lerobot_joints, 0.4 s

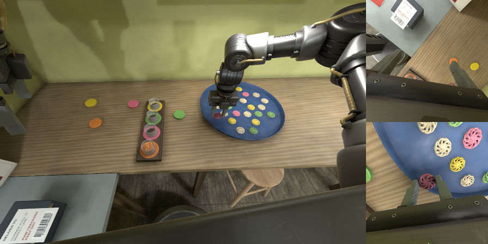R joints 106 30 -115 104 -70 9 -8, 523 -237 65, 0 0 -100, -17 -98 0, 39. L joints 156 25 -133 122 -77 49 93, 383 304 328, -11 28 -95, 93 36 0, 110. Torso joints 655. Base. Head -9 52. Camera 125 -12 544, 61 -9 -78, -15 -99 0
{"right_j1.pos": 105.9, "right_j2.pos": 30.5, "right_j3.pos": -114.9, "right_j4.pos": 103.7, "right_j5.pos": -70.4, "right_j6.pos": 9.3, "right_j7.pos": -8.2, "right_grip.pos": 35, "left_j1.pos": 156.1, "left_j2.pos": 24.6, "left_j3.pos": -132.8, "left_j4.pos": 121.8, "left_j5.pos": -76.9, "left_j6.pos": 48.9, "left_j7.pos": 92.7, "left_grip.pos": 100, "t1.pos": 654.9, "forward.pos": 0.0, "left.pos": 0.0, "turn_left.pos": 0.0, "pan.pos": -8.7, "tilt.pos": 51.6}

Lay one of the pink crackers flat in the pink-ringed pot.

{"right_j1.pos": 108.2, "right_j2.pos": 18.4, "right_j3.pos": -113.5, "right_j4.pos": 102.8, "right_j5.pos": -69.1, "right_j6.pos": 13.1, "right_j7.pos": 3.2, "right_grip.pos": 33, "left_j1.pos": 156.2, "left_j2.pos": 24.7, "left_j3.pos": -132.8, "left_j4.pos": 121.8, "left_j5.pos": -77.0, "left_j6.pos": 49.0, "left_j7.pos": 92.6, "left_grip.pos": 100, "t1.pos": 654.1, "forward.pos": 0.0, "left.pos": 0.0, "turn_left.pos": 0.0, "pan.pos": -8.6, "tilt.pos": 51.5}
